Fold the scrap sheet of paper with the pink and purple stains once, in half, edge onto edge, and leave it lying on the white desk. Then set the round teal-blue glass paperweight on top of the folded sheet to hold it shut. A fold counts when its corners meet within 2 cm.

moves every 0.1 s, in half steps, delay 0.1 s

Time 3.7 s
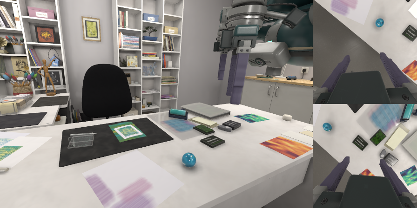C516 R568515412500600500533500594080e594461460 L544519333500600500532500595080e588455299

hold
R496498499499502503500 L502504499499498503500
R489494499493506504500 L505510496499494504497
R477488501489510510500 L510522492499486509500
R466482501482516515500 L515534489497476516500
R458478501477520520500 L519544487494470521500
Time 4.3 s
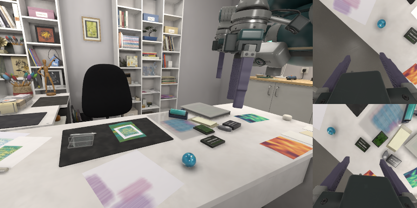C516 R564513412494600493539509592080e595461464 L546523332494600499524503597077e592461296

R452476501475524521500 L521548487495468523495
R450474502473524521500 L522550484495466523500
R449474500473524521500 L522550484495466523497
R450474502474524523500 L514546491495466523500
R451474499474524523500 L500536500495468523500
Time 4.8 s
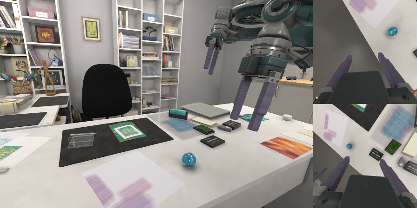C516 R552507412473593475552536577080e599463472 L551535328477597490494509599069e603477294

R464480499480518517500 L491522503497476518500
R481490500488510508500 L494510502499488509500e497506503
L498502501e504520505
R496500501499502503500 L495500504500498500495e500524506
R489496499496504506500 L483500512499494504500e478512511
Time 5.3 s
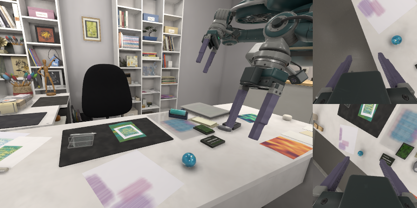C516 R547504412463588469555547568080e601464475 L550538329470594486482509598069e603480295

R481490500491508509500 L469498521499488509500e458498514
R477488501487510511500 L461498521497486511500e454504520
R475486502487512511500 L457498523497484511496
R468484500484516514500 L442496534498480513500
R460478499478520518500 L422492549497476518495
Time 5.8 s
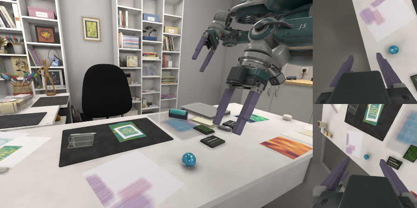C516 R542501412452581465556559558080e602466477 L540538335465591480469509595060e593487301

R454476501475522521500 L406488561496472520500
R452474501473524521500 L403486564494470521495
R450474502474524523500 L401486563495468523500
R450474502474524523500 L401486563495470523495
R452474501473522521500 L404486559495472523500
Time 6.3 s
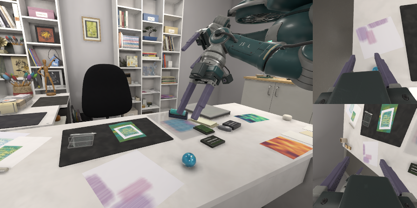C516 R530495413432562461553579532080e604472478 L517535350457583466445506584045e576499328

R456476500475522521500 L411486557497474522500
R464480499480518517500 L428490545497478518500
R475486500487512513500 L449494530498484513500
R487492500492508507500 L472498516
hold
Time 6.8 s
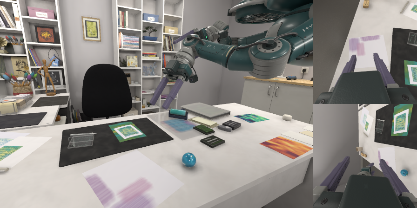C516 R522491413420547463545588513080e604477477 L501532360454577456432501573045e568495348

R500500500
hold
hold
hold
hold
R500506500e500504500 L500506500e499504498
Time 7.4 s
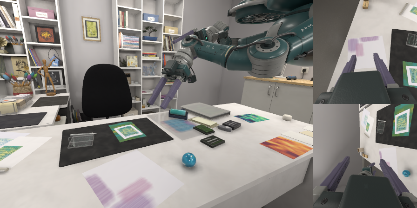C516 R522491413419546463545588512080e604477477 L501532360453577456432500573045e568495348

R500516500e500514500 L500516500e499514498
R500528500e500528500 L500528500e499528498
R500540500e500542500 L500542500e499540498
R500552500e500550500 L500552500e500548500
R500558500e502554499 L500558500e503552501
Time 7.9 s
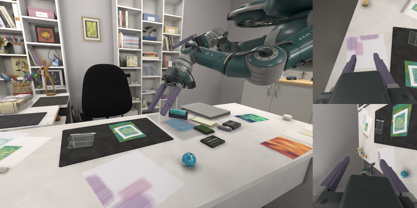C516 R522499413419546463545588512080e604485477 L501540360453577456432500573045e568502347

R500554500e502552499 L500554500e503550501
R500548500e500548500 L500548500e502546499
R500544500e500544500 L500544500e499544498
R500548500e500546500 L500546500e500546500
R500546500e500546500 L500544500e500546500
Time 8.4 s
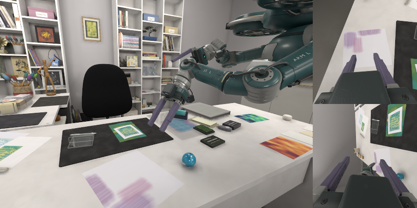C516 R522511413419546463545588512080e604497477 L501553360453577456432500573045e569514347

R500546500e500546500 L500546500e500546500
R500544500e500544500 L500544500e500546500
R500544500e500544500 L500544500e500544500
R500542500e500542500 L500542500e500544500
R500544500e500544500 L500544500e500544500
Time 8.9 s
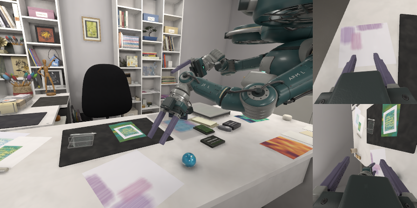C516 R522522413419546463545588512080e604508477 L501564360453577456432500573045e569525348

R500544500e500544500 L500544500e500544500
R500544500e500544500 L500544500e500544500
R500536500e498540501 L500536500e497542499
R500528500e498534501 L500526500e497536499
L500512500e497520499
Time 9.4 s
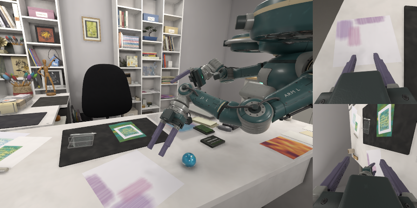C516 R522532413419547463545588512080e604518477 L501573360453577456432500573045e568536347

hold
hold
R500502500
hold
L500502500
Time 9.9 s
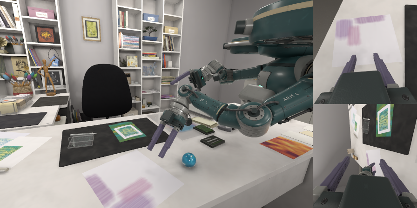C516 R522532413419546463545588512080e604519477 L501573360453577456432500573045e568536347

L500506500
L499514498
L497526499
L497540499
L497546499501500502500
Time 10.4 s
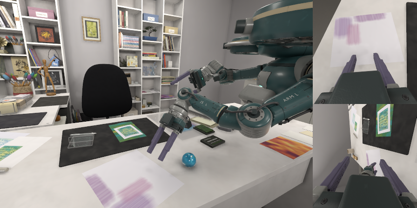C516 R522532413419546463545588512080e604519477 L501578360453577456432500573045e569538348

L497544499
L498534501
L498522501500500500500
L500512500
L502510499500500500490
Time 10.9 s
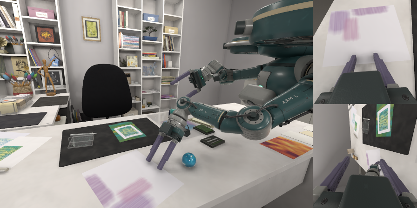C516 R522532413419546463545588512080e604519477 L500584360453576456432500573045e570539349

L503510501502500499490
L503510501502500499490
L503510501502500499490
L504510501501500497490
L504510501501500497490
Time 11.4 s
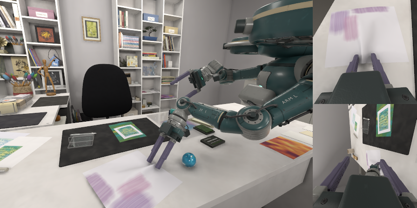C516 R522532413419546463545588512080e604519477 L500584360452576455432500573026e570539349

L504510501501500497490
L504510501502500499490
L504510501501500497492
L504510501501500497494
hold
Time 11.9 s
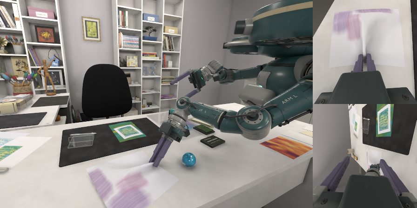C516 R522532413419546463545588512080e604519477 L500584360452576455431500573006e570539349

hold
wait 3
L504510501501500497495
hold
hold
hold
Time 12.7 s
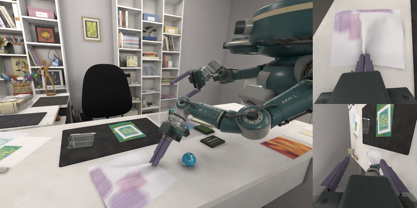C516 R522532413419546463545588512080e604519477 L500584360452576455431500573002e570539349

hold
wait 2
L506498500501502497500
L507484502499504498500
L507456502498506501500
L506432504496506501500
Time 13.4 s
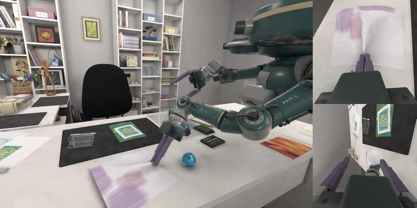C516 R522532413419546463545588512080e604519477 L501583360452576456433500574002e570539348

L506416504494506502500
L506412506492506501500
L507414508492510501500e483470493
L508420510490514501500e483470493
L506436511487518504500
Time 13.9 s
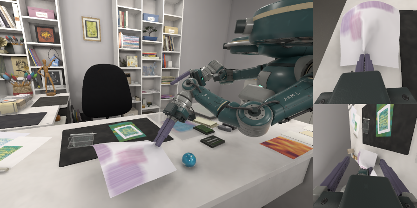C516 R522532413419546463545588512080e604519477 L502562362448573457439503579002e567533346

L508450516482524504500
L506462519480528504500
L505466522478532505500
L505470522477532508500
L505470522477534508500
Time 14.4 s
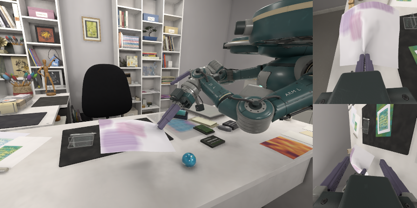C516 R522532413419546463545588512080e604519477 L504551366435564459457514589002e566531343

L505470522477532506500
L505470522477532506500
L505474522477532506500
L507476521478534505500
L507484521478532505500
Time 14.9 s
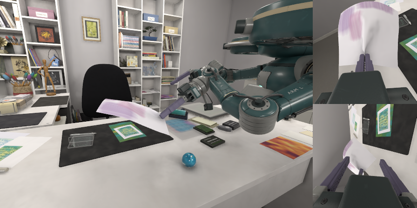C516 R522532413419546463545588512080e604519477 L505544371421553468482530594002e566530339

L506490523477532506500
L506494523477532506500
L506496523478534505500
L506498523478534505500e503490472
L506500525477534508500
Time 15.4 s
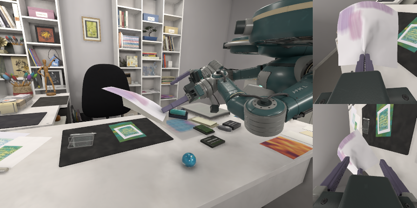C516 R522532413419546463545588512080e604519477 L507541377412544482506547588002e567529333

L506498525477534508500
L506498525478534505500
L506498523478532505500
L506498523477532506500
L508498523477534508500
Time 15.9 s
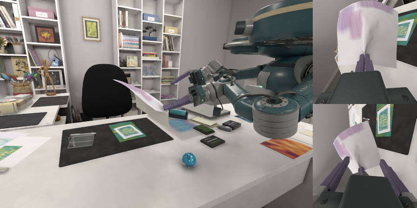C516 R522532413419546463545588512080e604519477 L508541383407537500525564573002e568527327

L508498525477534508500
L506498523478534505500
L506498525478532505500
L506498523478532505500
L506498525477534508500
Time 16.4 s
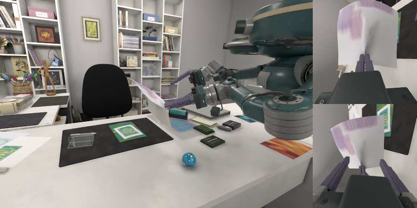C516 R522532413419546463545588512080e604519477 L510540389408534519539577550002e570524321

L506498523477534508500
L506498523477534508500
L508498523478532505500
L507498521480530504500
L505498515486522503500
